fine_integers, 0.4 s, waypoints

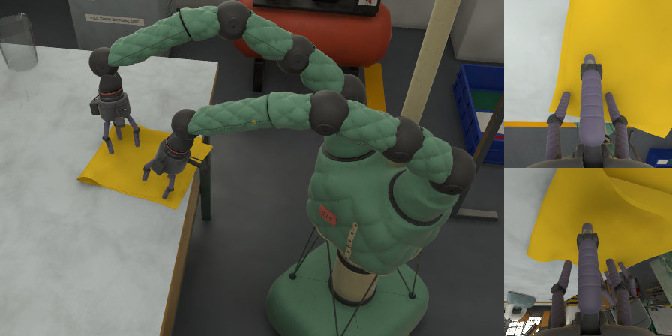R 561 -512 875, 7 27 -96, -97 -20 -13, 72. L 545 -353 839, 24 -25 -94, -28 -94 17, 72. Camera 1048 569 2027, -46 -50 -73, -77 64 4
56091,-51186,87455,-22513,17954,1594,7169,54481,-35268,83918,28728,-3807,4069,7217

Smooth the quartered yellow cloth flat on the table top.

55288,-53627,84552,-22600,17889,1539,7171,54443,-35220,83324,28730,-3826,4001,7181
